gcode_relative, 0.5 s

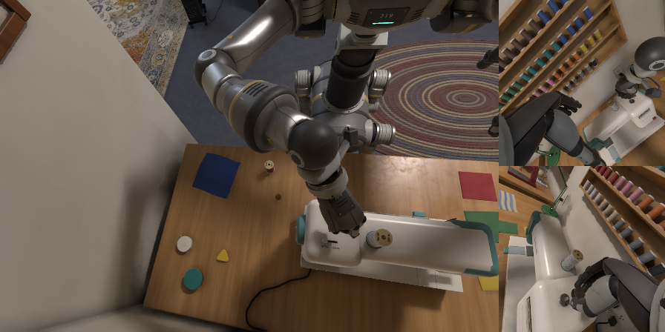R 709 -86 322, 0 0 -100, 77 64 0, 14, tips 12 26 104, 19 53 105, 5 53 105, -8 36 47, -18 35 43. L 585 48 547, 0 0 -100, -100 0 0, 81, tips 13 10 103, 18 -89 104, 3 -89 105, -11 -90 102, -24 -88 86. Camera 812 -173 828, -35 -21 -91, -15 98 -16

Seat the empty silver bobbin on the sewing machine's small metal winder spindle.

T1 G91 G1 X-1.6 Y-0.3 Z-15.9 A0.0 B0.0 C0.0 S0.3
T2 G91 G1 X0.0 Y-0.1 Z0.0
